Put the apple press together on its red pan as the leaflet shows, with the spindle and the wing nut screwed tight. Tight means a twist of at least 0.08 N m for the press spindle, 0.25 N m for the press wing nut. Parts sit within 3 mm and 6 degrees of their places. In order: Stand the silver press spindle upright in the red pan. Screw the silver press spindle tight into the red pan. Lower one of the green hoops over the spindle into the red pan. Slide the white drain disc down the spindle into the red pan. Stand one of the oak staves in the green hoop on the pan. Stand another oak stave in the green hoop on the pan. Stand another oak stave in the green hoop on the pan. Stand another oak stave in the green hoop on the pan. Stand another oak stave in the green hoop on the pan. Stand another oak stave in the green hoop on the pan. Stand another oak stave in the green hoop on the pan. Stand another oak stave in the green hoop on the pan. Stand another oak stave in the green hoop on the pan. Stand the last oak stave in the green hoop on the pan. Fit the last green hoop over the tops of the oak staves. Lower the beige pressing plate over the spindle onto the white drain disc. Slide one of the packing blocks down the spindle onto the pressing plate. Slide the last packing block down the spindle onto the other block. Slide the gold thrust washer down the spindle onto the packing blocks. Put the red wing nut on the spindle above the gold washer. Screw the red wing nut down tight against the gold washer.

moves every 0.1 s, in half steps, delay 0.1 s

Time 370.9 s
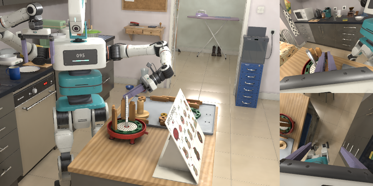C521 R372609641500600500400500508128e309572667 L482655634416551481477500597011e537606720

L501510498
L500510500500500500500
L502514501
L500500500
hold
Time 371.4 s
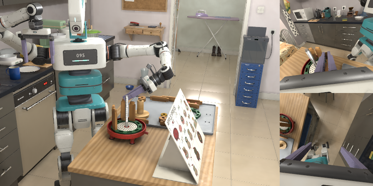C521 R372609641500600500400500508128e309572667 L482656634416550481478500598011e536606719

hold
hold
hold
hold
L502494501
L502488501
